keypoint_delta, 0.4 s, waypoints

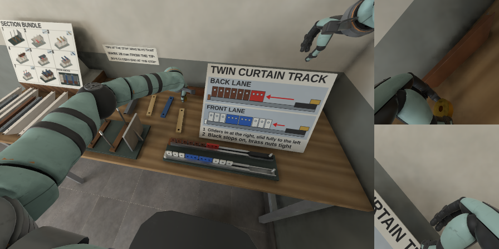R 337 210 423, 2 98 20, 10 -21 97, 26, tips 13 20 105, 18 58 106, 4 59 105. L -27 514 585, 0 100 0, -20 0 -98, 15, tips 13 -19 104, 13 -57 105, 6 -37 54. Base. Head 12 46. Camera 549, -2 78 62, 100 2 0

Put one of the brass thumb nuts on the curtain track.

R500500500499501496500499504t500500500i500500500m500500500 L484450463502499514498499485t501488497i501511496m500499499 E501500
